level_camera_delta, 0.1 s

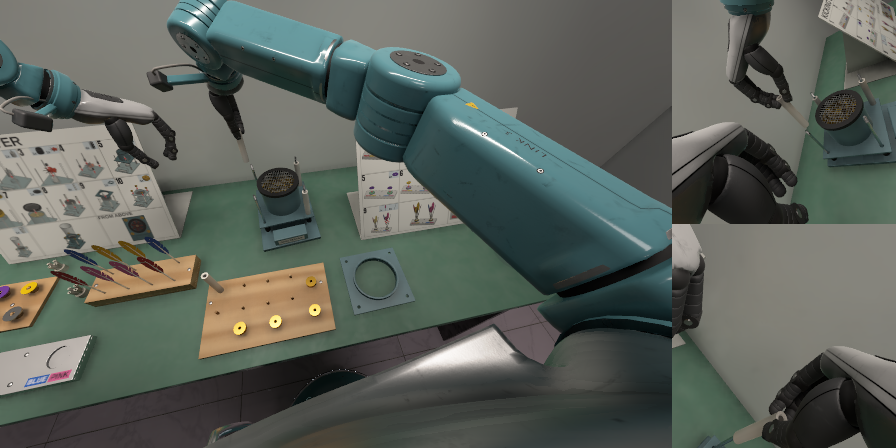R -226 275 475, 0 100 -1, -38 1 92, 6, tips 16 36 125, 21 58 125, 4 56 126. L -358 282 385, 0 100 0, -57 0 -82, 19, tips 15 -30 125, 21 -64 126, 4 -64 125. Base. Head -19 53. Camera 535, 0 80 61, 100 0 0

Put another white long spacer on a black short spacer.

R497505512501501500494t500508498i500496499m500496498 L500501500500500500501t500500500i500500500m500500500 B500500500 E501500
